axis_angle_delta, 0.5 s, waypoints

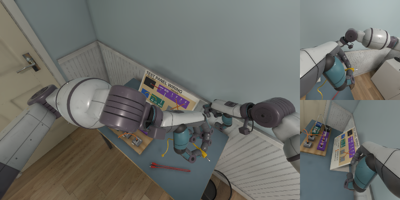R 606 -377 337, 0 0 -100, 77 64 0, 17, tips 24 32 134, 25 85 135, 8 54 93. L 376 -256 525, -40 -57 -71, -80 60 -3, 0, tips 25 -42 134, 27 -67 136, 9 -56 78. Base. Camera 233 -125 910, 60 9 -80, 18 -98 3

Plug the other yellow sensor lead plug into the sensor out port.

right position: 0.0 -0.1 0.0; gripper: 1.7; thumb: 0.0 0.0 0.0; index: 0.0 0.0 0.0; middle: 0.0 0.0 0.1
left rotation: 0.70 -0.29 -0.65 0.6; thumb: 0.1 -0.9 -0.4; index: 0.2 1.0 -0.6; middle: 0.0 0.0 0.0
base: 0.0 0.0 0.0
